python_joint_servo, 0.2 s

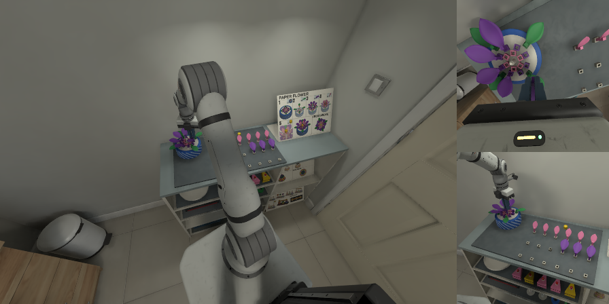R joints 4 36 90 -1 54 -150, 650 -49 158, 1 -2 -100, -55 -83 1, 7. Torso joints 513. Camera -8 109 724, 58 -35 -73, -51 -86 0
arm.servo_j([0.077, 0.626, 1.563, -0.018, 0.940, -2.621])
arm.gripper.move(0.007)
torso.move(0.513)

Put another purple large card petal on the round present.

arm.servo_j([0.041, 0.669, 1.512, -0.003, 0.941, -2.873])
arm.gripper.move(0.000)
